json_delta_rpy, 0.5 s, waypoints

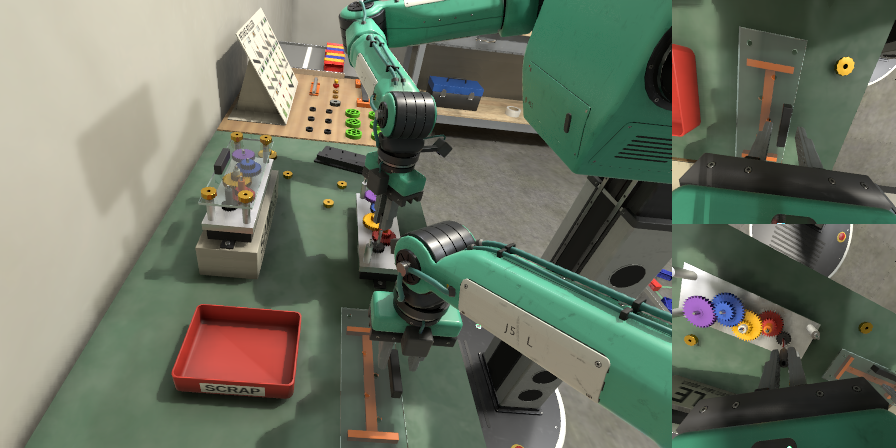R 396 75 115, 0 0 -100, -57 82 0, 12. L 382 334 58, 0 0 -100, -100 0 0, 34. Base. Camera 519 657 552, -5 -79 -62, -99 -2 10

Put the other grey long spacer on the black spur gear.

{"right": {"position": {"x": 0.0, "y": -2.0, "z": -8.0}, "rotation": {"roll": 0.1, "pitch": 0.1, "yaw": 0.3}, "grip": 0.00}, "left": {"position": {"x": -0.4, "y": -0.8, "z": 0.2}, "rotation": {"roll": 0.1, "pitch": 0.0, "yaw": 0.0}}, "base": {"forward": 0.4, "left": 0.1, "turn_left": 0.0}}
